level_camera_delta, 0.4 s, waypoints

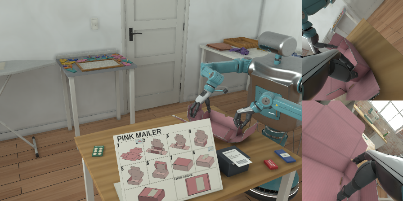R 301 709 1421, 3 100 2, -89 4 -46, 96, tips 15 -12 123, 21 104 125, 5 107 125. L 510 743 1329, -14 98 -13, 70 0 -71, 0, tips 14 -42 124, 18 -53 125, 4 -53 124. Base. Camera 801, 1 41 91, 100 -1 0

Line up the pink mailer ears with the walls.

R519496517500500500500t500499500i500501500m499499501 L499503499502500498500t504474488i502518492m501507497 B500500500
